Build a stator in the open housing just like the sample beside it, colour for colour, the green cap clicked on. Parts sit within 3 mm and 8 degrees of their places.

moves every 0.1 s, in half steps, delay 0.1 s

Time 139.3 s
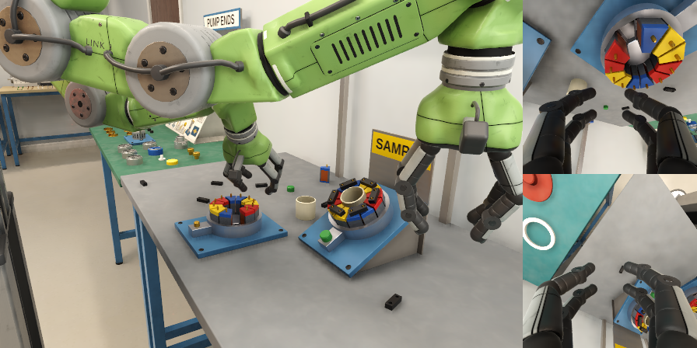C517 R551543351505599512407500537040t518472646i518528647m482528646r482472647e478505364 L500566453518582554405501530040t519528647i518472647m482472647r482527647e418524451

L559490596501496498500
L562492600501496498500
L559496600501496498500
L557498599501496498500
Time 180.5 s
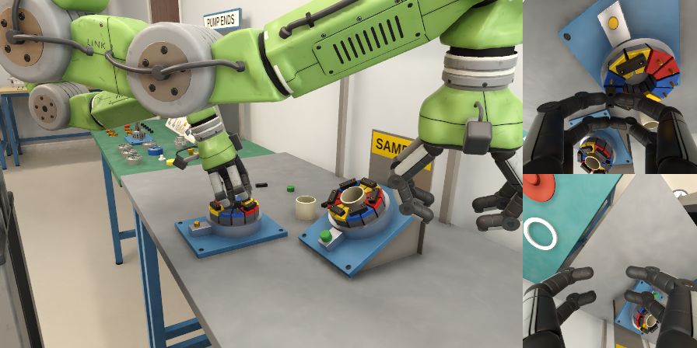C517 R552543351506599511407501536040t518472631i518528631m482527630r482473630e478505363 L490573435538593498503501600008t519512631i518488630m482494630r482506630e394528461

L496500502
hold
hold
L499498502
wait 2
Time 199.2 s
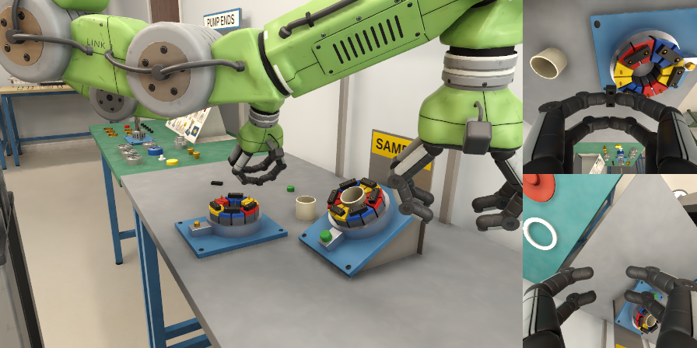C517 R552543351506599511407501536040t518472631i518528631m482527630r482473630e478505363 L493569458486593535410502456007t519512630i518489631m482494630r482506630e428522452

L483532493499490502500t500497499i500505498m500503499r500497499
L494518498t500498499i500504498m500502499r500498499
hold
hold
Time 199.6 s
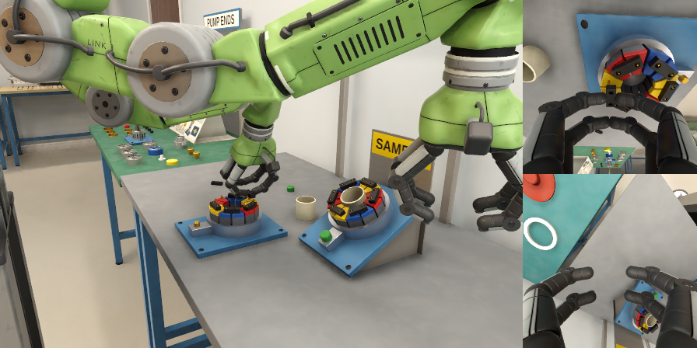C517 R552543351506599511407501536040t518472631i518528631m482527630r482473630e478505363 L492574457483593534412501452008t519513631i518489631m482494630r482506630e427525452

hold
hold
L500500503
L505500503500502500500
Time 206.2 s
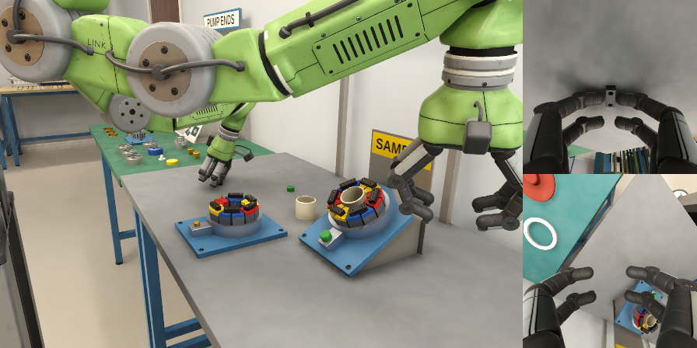C517 R552543351506599511407501536040t518472631i518528631m482527630r482473630e478505363 L462592525464593511474501403011t519513630i518487630m482487631r482513631e423532471

Lt500502500i500499500m500505500r500495500
Li500499500m500505500r500495500
Lm500505500r500495500
Lt500499500i500502499m500501499r500499499
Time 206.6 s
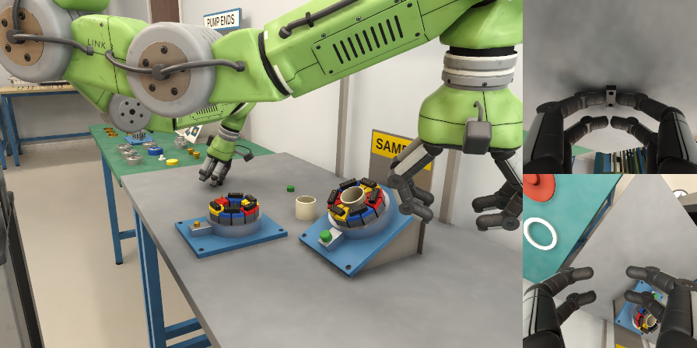C517 R552543351506599511407501536040t518472631i518528631m482527630r482473630e478505363 L462592525464593511474501403012t519515630i518487631m482492631r482507631e423532471

Lt500496499i500505498m500503498r500497498
hold
hold
Li500503499
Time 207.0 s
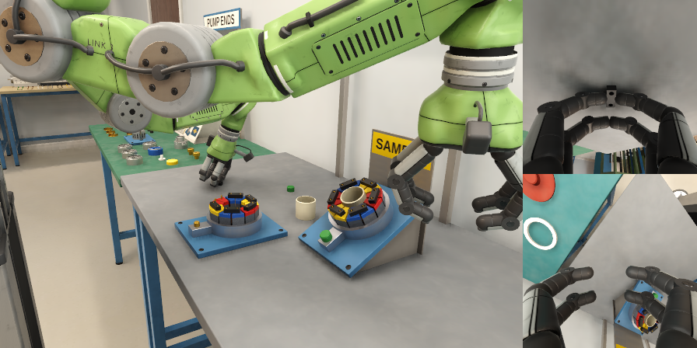C517 R552543351506599511407501536040t518472631i518528631m482527630r482473630e478505363 L462592525464593511474501403009t519513630i518489630m482493630r482506630e423532471

hold
L497496500
L496486499
L497476498
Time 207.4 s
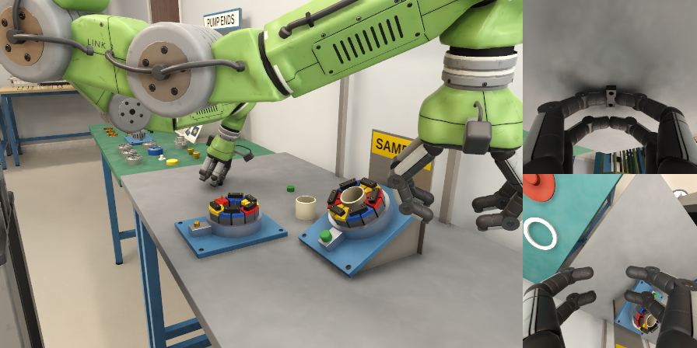C517 R552543351506599511407501536040t518472631i518528631m482527630r482473630e478505363 L462592525464593511474501403009t519513630i518489630m482493630r482506630e423531471

L499470494500504500500
L502464480499514502500t500497499i500504498m500503498r500497498
L507458459499526502500i500505498
L514456439500538500500m500504498r500496498
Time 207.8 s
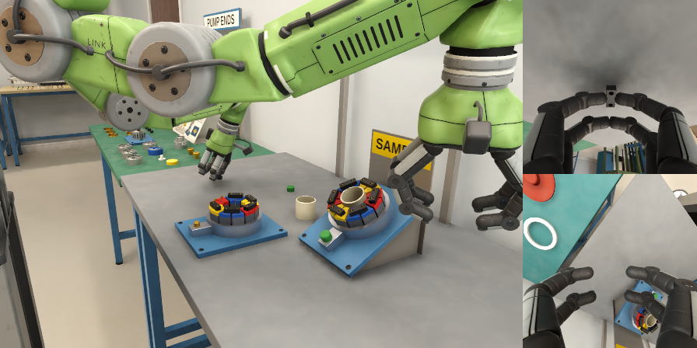C517 R552543351506599511407501536040t518472631i518528631m482527630r482473630e478505363 L462586523465593512470501405009t519513630i518489630m482493630r482506630e422530470

L515460427500550500500t500496498i500506498
L514464424499558502500i500506497m500505498r500495498
L513468426499562502500t500495498i500507497
L513472430499562502500m500505497r500495497
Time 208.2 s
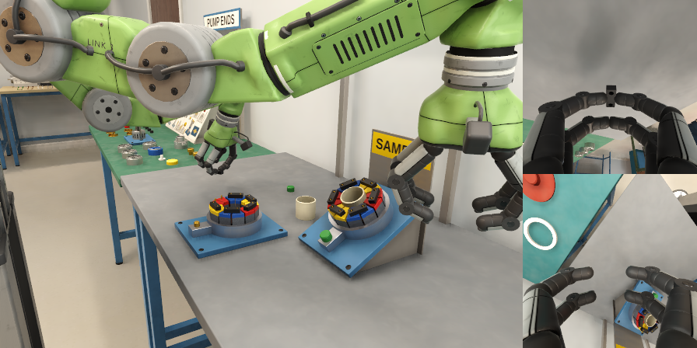C517 R552543351506599511407501536040t518472631i518528631m482527630r482473630e478505363 L467577508472593525436502423008t519513630i518489630m482494630r482506630e413529461

L510476431499562502500
L510478431497562500500
L510480431498562499500e455490490
L509484428498564499500
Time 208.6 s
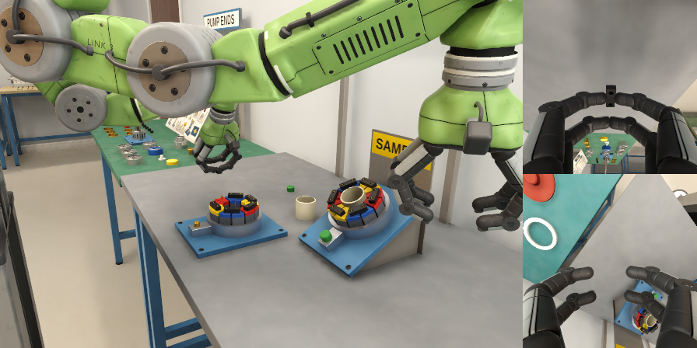C517 R552543351506599511407501536040t518472631i518528631m482527630r482473630e478505363 L470572495483592534411501454007t519512631i518489631m482494630r482506630e406528458

L509486428500564500500
L511486429499562502500
L511486432497562500500
L513490430498560499500
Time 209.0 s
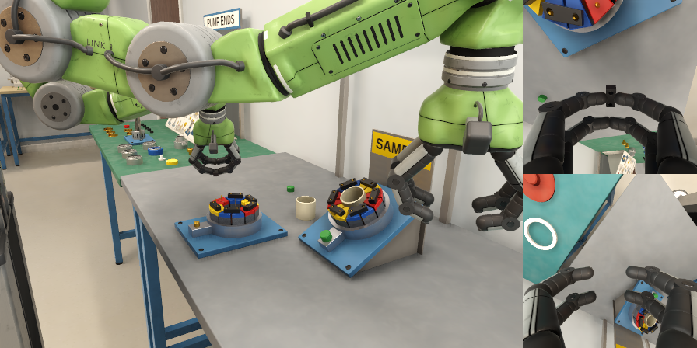C517 R552543351506599511407501536040t518472631i518528631m482527630r482473630e478505363 L474569478502592538400501504007t519512631i518489631m482494630r482506630e396526458

L512496425498558499500
L514504424500552500500
L514514432499544502500
L510522448497530500500
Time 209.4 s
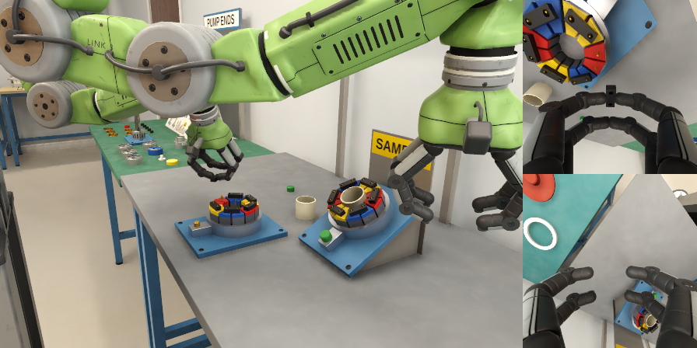C517 R552543351506599511407501536040t518472631i518528631m482527630r482473630e478505363 L477568464516592535408501539007t519512631i518489631m482494630r482506630e394527460

L502528472498516499500
L500522490498506499500
L498512499
hold
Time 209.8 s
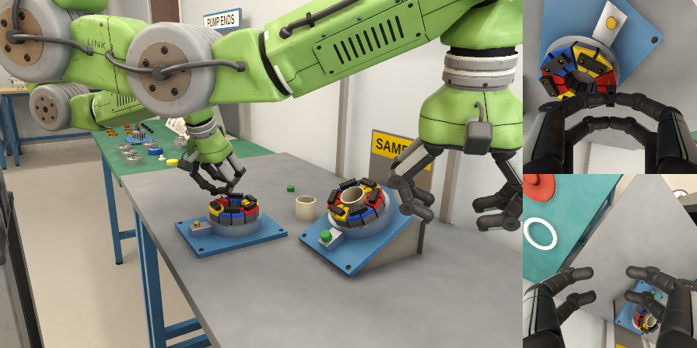C517 R552543351506599511407501536040t518472631i518528631m482527630r482473630e478505363 L479573456520593532415501552007t519512631i518489631m482494630r482506630e394529461

hold
hold
L500498500500502500500
L500498500501504498500
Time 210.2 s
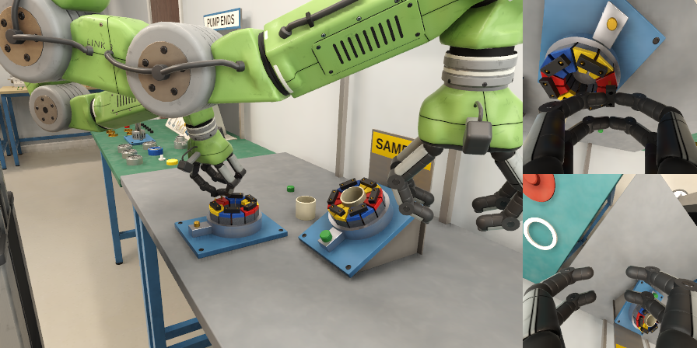C517 R552543351506599511407501536040t518472631i518528631m482527630r482473630e478505363 L479573456520593532415501553007t519512631i518489631m482494630r482506630e394529461

L500500500501504498500
L498502499
L498504499
L497506498
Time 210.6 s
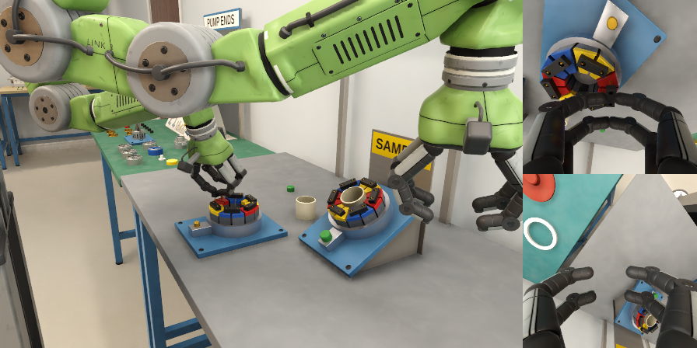C517 R552543351506599511407501536040t518472631i518528631m482527630r482473630e478505363 L480574456521592532416501554007t519512631i518489631m482494630r482506630e394529461

L498506499
L498506499
L500508500
L497508500
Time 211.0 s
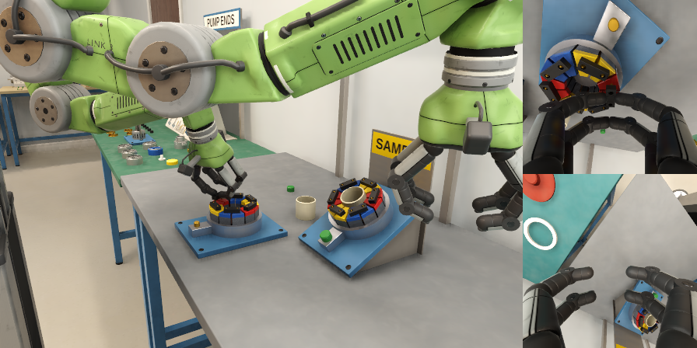C517 R552543351506599511407501536040t518472631i518528631m482527630r482473630e478505363 L480575456521592532416501554007t519512631i518489631m482494630r482506630e394529461

L497506500
L497504500
hold
hold
